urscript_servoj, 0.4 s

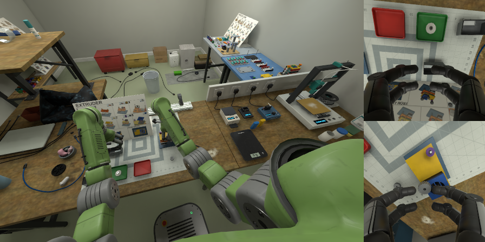R joints -17 14 37 61 100 164 154, 531 -82 110, -8 -12 -99, 84 -55 0, 28, tips 18 -22 131, 18 22 131, -18 22 130, -18 -22 131. L joints 6 0 59 55 117 151 20, 538 249 137, 0 0 -100, 2 100 0, 22, tips 18 19 131, 18 -19 130, -18 -19 130, -18 18 130. Torso joints 835. Base. Camera 108 -21 776, 60 -19 -78, -29 -96 0
servoj([-0.3014, 0.2389, 0.6502, 1.0649, 1.7393, 2.8607, 2.6832]) # right
rq_move(198) # right
set_thumb([0.018, -0.022, 0.131]) # right
set_index([0.018, 0.022, 0.131]) # right
set_middle([-0.018, 0.022, 0.130]) # right
set_ring([-0.018, -0.022, 0.131]) # right
servoj([0.1118, 0.0068, 1.0322, 0.9528, 2.0474, 2.6353, 0.3498]) # left
rq_move(210) # left
set_thumb([0.018, 0.019, 0.131]) # left
set_index([0.018, -0.019, 0.130]) # left
set_middle([-0.018, -0.019, 0.130]) # left
set_ring([-0.018, 0.018, 0.130]) # left
set_torso([0.835])
set_base([0.000, 0.000, 0.0000])

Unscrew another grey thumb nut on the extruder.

servoj([-0.2975, 0.2466, 0.6224, 1.0856, 1.7575, 2.8491, 2.6944]) # right
set_ring([-0.018, -0.022, 0.130]) # right
set_thumb([0.018, 0.019, 0.130]) # left
set_ring([-0.018, 0.019, 0.130]) # left
set_base([0.000, 0.000, -0.0002])
